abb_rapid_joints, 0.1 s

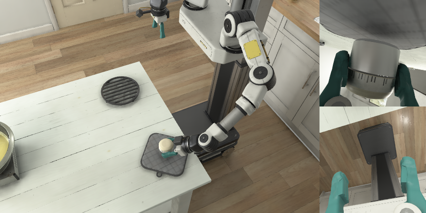R joints -24 3 5 124 0 53 29, 340 -21 318, 0 0 -100, 0 -100 0, 72. L joints 83 98 58 72 -16 40 78, 497 418 65, 63 -52 -58, 65 76 2, 62. Torso joints 814. Camera 785 959 1092, -27 -57 -78, -91 42 0
T_ROB_R: MoveAbsJ [-24.3,2.7,5.0,124.0,-0.3,53.3,29.4], vmax, fine, tool0;
T_ROB_R: g_MoveTo 72.0;
T_ROB_L: MoveAbsJ [83.1,98.0,57.8,71.7,-15.6,40.3,77.7], vmax, fine, tool0;
T_ROB_L: g_MoveTo 61.5;
Set_torso [813.5];

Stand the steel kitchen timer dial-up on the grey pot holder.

T_ROB_L: MoveAbsJ [82.0,100.7,57.6,68.3,-15.1,41.5,76.1], vmax, fine, tool0;
T_ROB_L: g_MoveTo 52.0;
